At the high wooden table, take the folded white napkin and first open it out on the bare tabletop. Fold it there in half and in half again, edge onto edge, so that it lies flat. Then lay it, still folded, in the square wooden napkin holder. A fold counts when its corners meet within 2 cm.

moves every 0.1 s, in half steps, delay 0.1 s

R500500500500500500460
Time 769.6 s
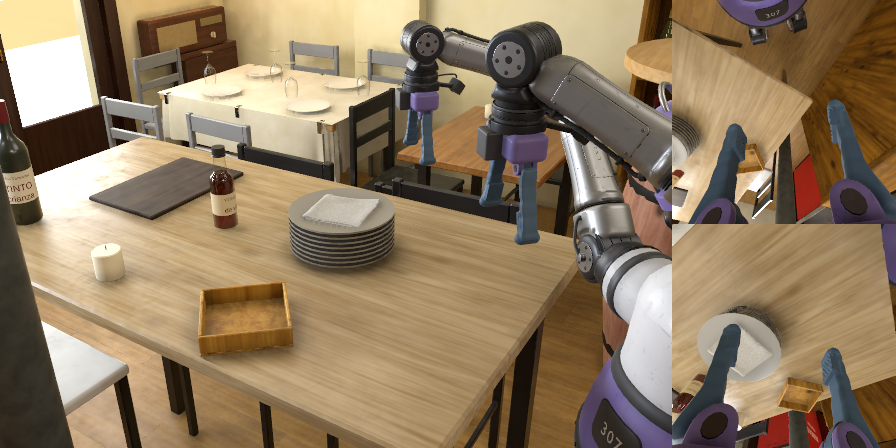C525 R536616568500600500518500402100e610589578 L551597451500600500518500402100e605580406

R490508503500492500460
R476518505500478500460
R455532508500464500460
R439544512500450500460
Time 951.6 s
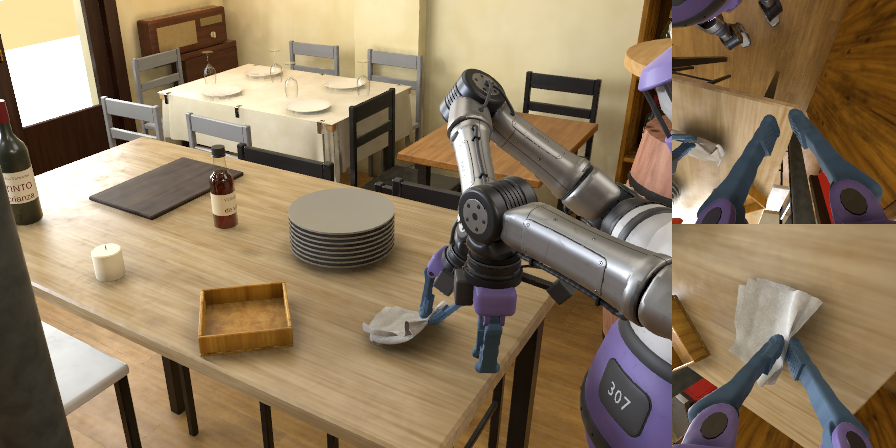C525 R535666495467592522576539448002e558588558 L542637429500600500492500400014e586586362

R527534482494500492500e474542497
R515518490e485524501
Re496506500
R500500500499500498500
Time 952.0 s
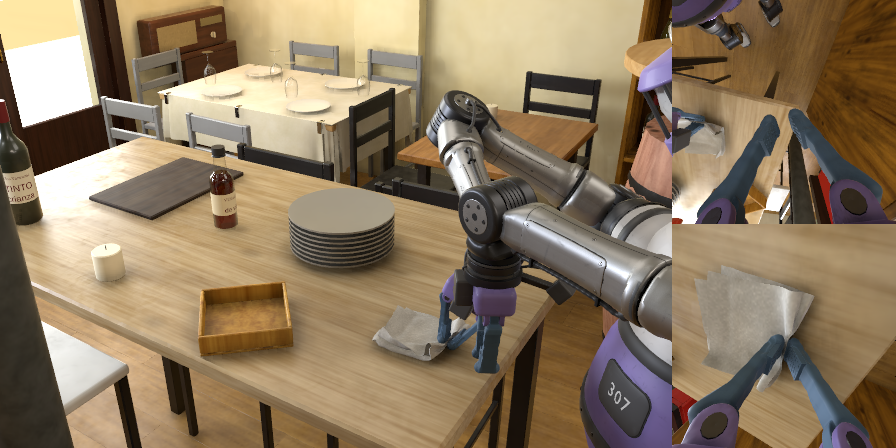C525 R541673490473594519578533446002e552597556 L542637429500600500492500400014e586586362

hold
hold
hold
R500500500500500500522
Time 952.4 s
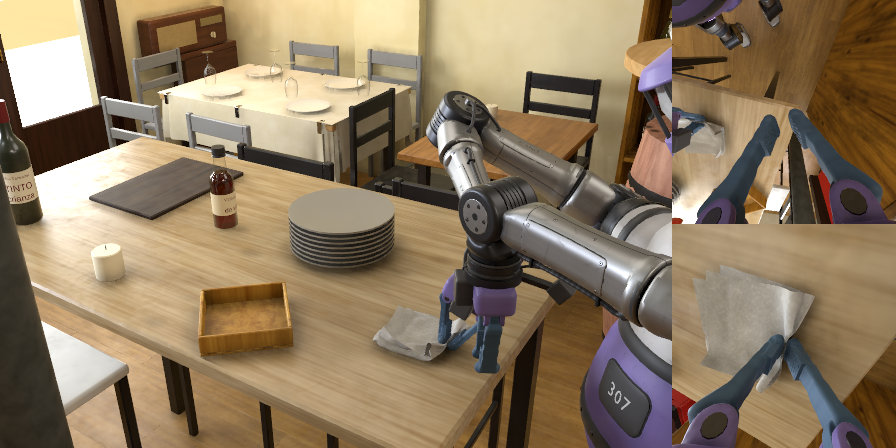C525 R541673490474595519578532446002e552597556 L542637429500600500492500400014e586586362

hold
R500500500
hold
hold
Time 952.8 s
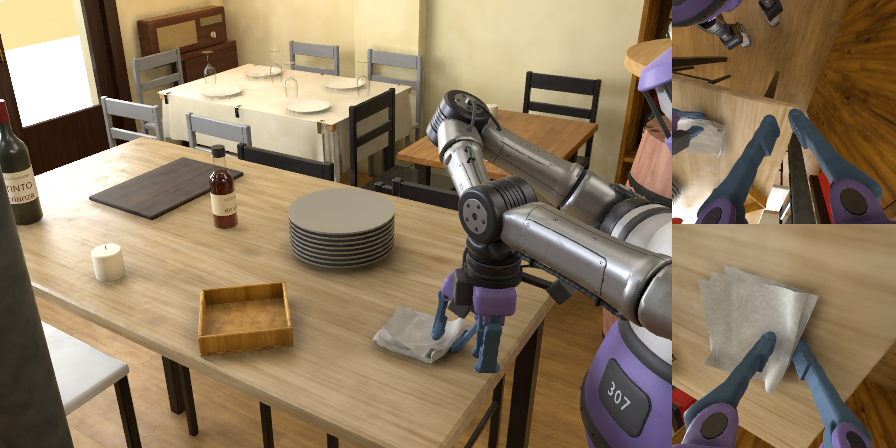C525 R541673490473594519578533446023e552596556 L542637429500600500492500400014e586586362

hold
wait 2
R505506497499498498500
R515504490495498494500
R525502483491500486500
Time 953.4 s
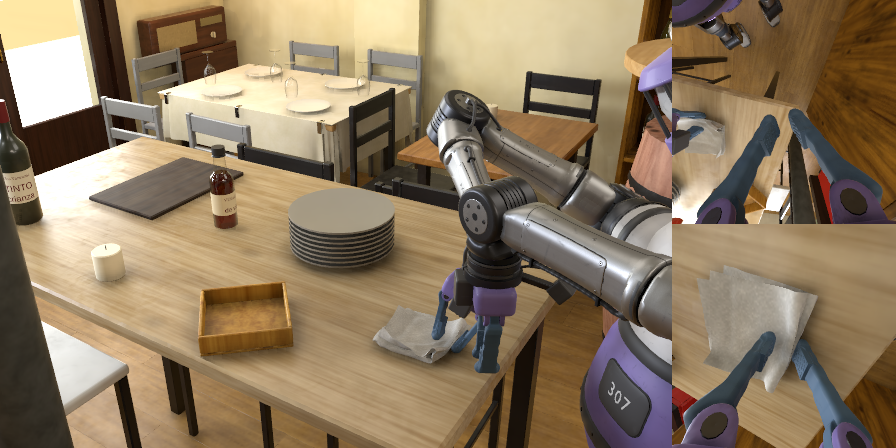C525 R541673490474595518578532446023e552596556 L542637429500600500492500400014e586586362

R535502476489500481500
R539494475485500478500e503498507
R525474483486500480500e514486515
R506456495489500483500e519486524
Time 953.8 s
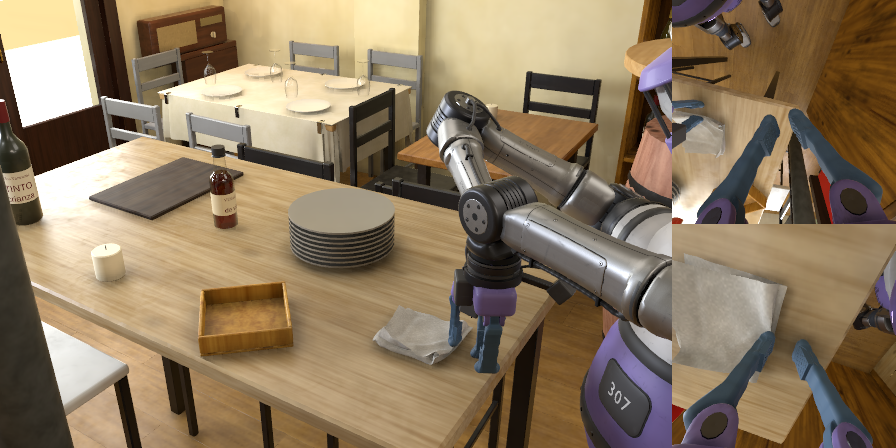C525 R548672485487599509582515444024e553597557 L542637429500600500492500400014e586586362

R490456507491500486500
R475464517494500492500
R462476523497500493500
R455484526497500495500e514502524
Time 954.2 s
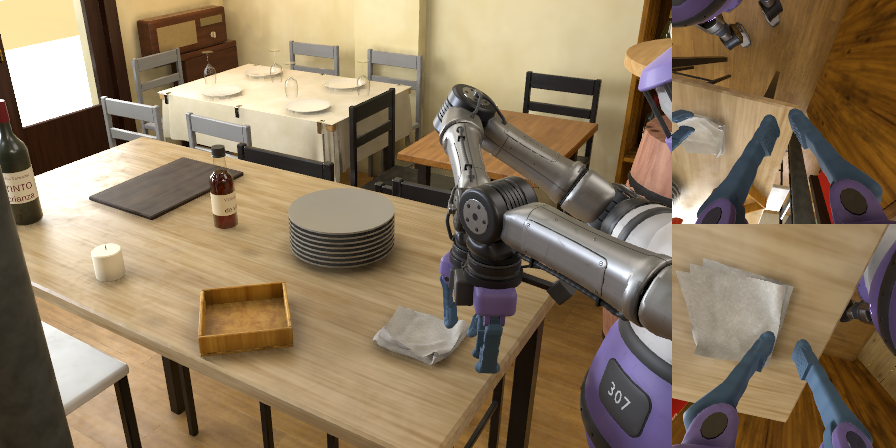C525 R545663487496600502582505444024e557596564 L542637429500600500492500400014e586586362

R454486529497500495500e517494521
R458486527498500496500
R466490521499500498500
R477494516499500498500
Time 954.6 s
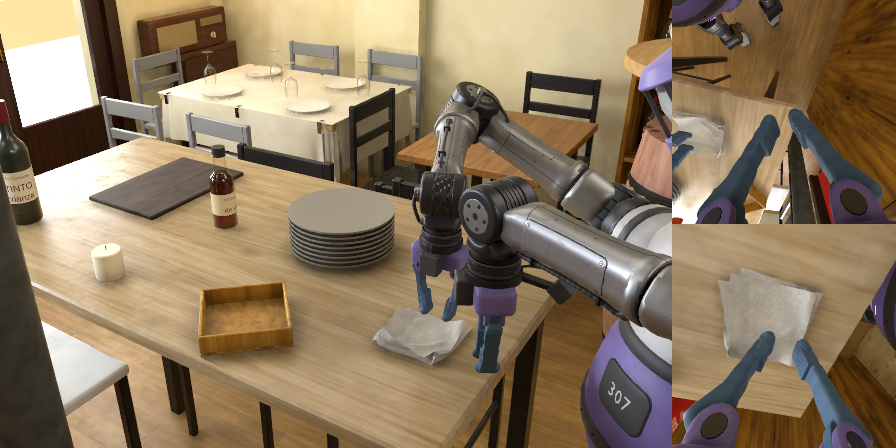C525 R535659493500600500583501444024e560596569 L542637429500600500492500400014e586586362

R488496508
R496498502
hold
hold
R494502505500500500490 L502510521500506500500
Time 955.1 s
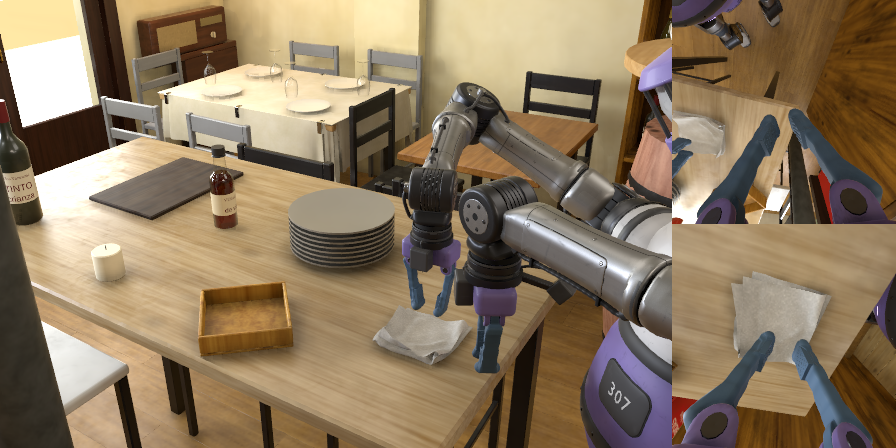C525 R533659495500600500583500444024e560596570 L542637429500600500492500400014e586586362

R486502513500498500500 L503520547500514500500
R480504523500494500500 L505530573500520500500
R474504528500492500500e509504514 L504538591500526500500e463508565
R472504529500494500500e512496512 L506542599500528500500e462510574
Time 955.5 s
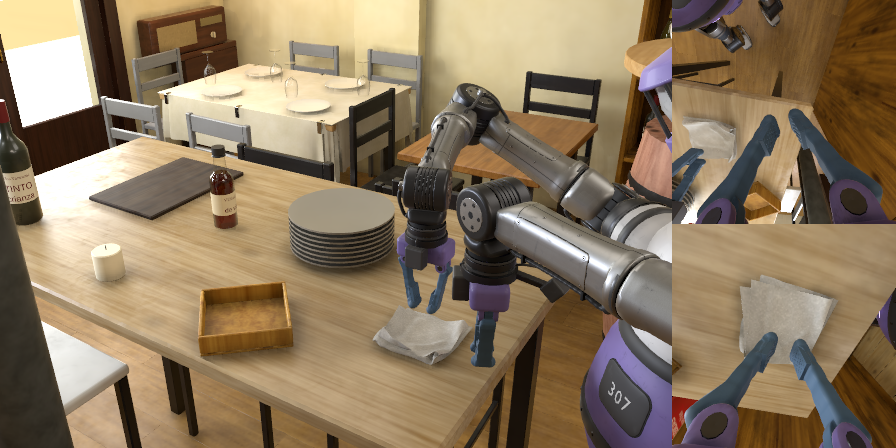C525 R530659497500600500584500446014e561597572 L543641439500600500483500402014e582587369

R474504528500494500500e510498511 L506544599501528502500e464516577
R476506525500492500500 L508542598503526501500e469520577
R478508524500492500500 L511542597502524499500e472522580
R478510524500494500500 L514542598500520500500e477522585
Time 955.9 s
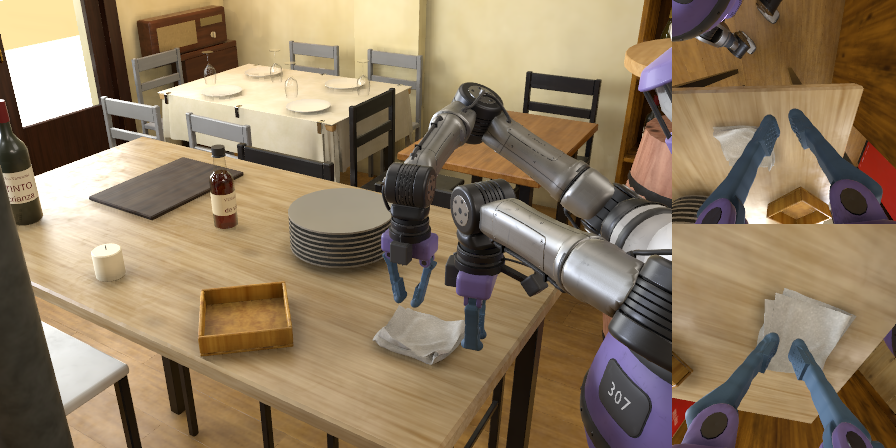C525 R525660504501600500587499450014e562598574 L545651461500600500462500407014e574591387

R480514523501494502500 L517542599501518502500e483524588
R482516522501494502500e505500506 L517542599503516501500e489526588
R484514521500494500500e508492503 L517540594503514501500
R487510515e505494502 L513532576501512502500
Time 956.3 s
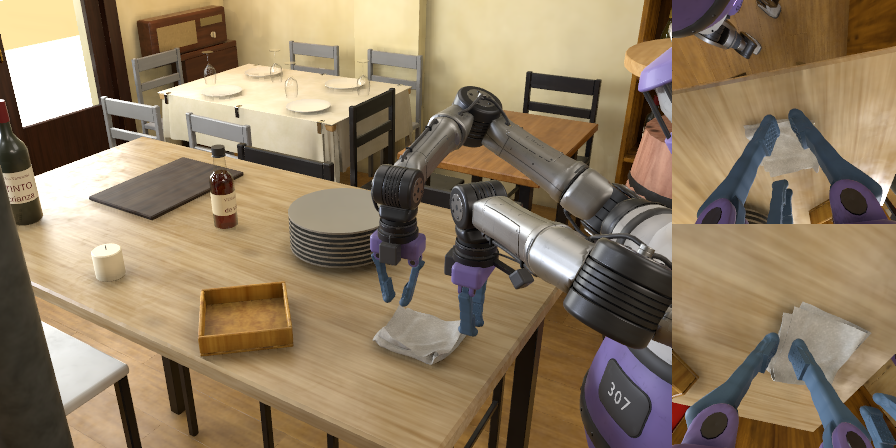C525 R520663509500600500589500455014e563600576 L549660483501600500449500414014e570596406

R492508511500498500500 L509524556501508502500
R495504504 L504512527501504502500
hold
L499500498502500499500
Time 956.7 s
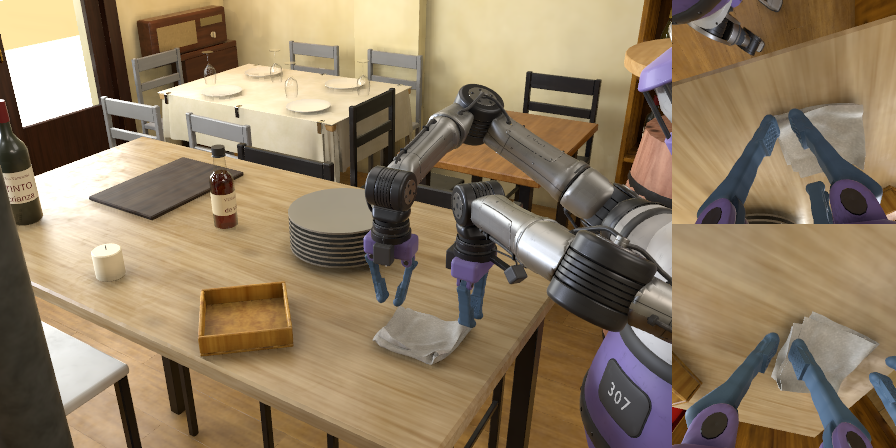C525 R518665512501600500590499457014e564599577 L551666495500600499443499418014e571600419

hold
R500502500
R498508501 L501508502
R498518501 L502518499
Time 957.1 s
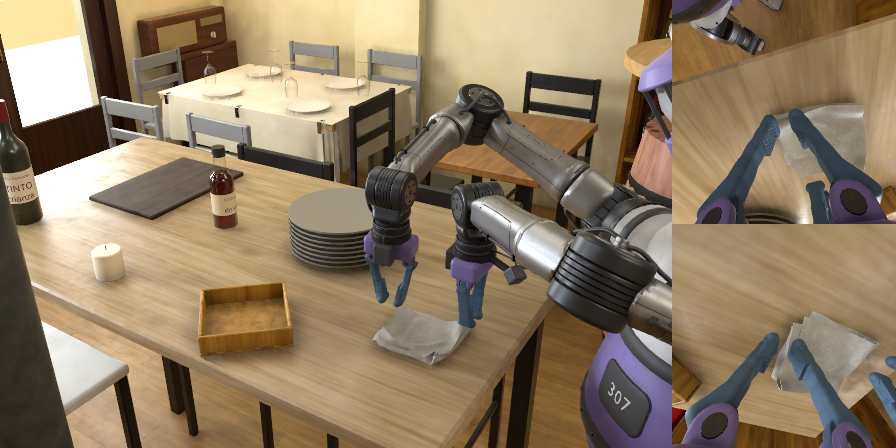C525 R518665512501600500590499457014e564599577 L551666495500600500443500418014e571600418

R498526501 L502524499
R500528500 L500526500
R499524498 L500524500
R499520498e496500495 L500520500
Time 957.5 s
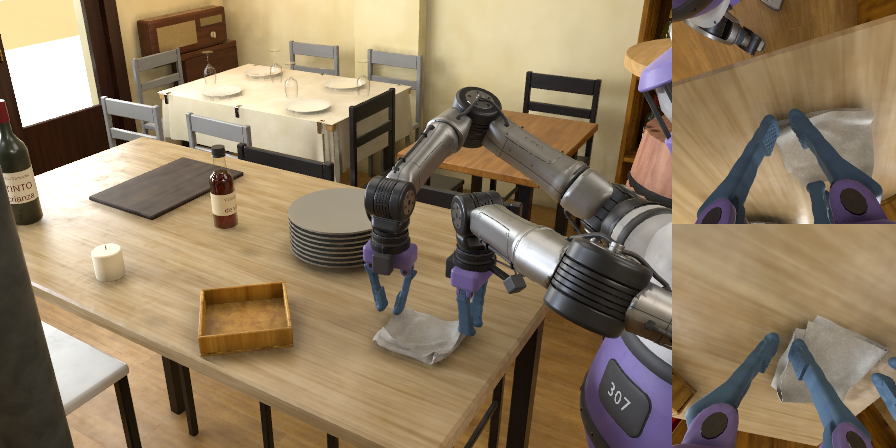C525 R518670512501600500590499457014e563601576 L551671495500600500443500418014e570603418

R500516500e499490494 L500516500
R501512502e502488495 L500512500
R500508500
L500504500
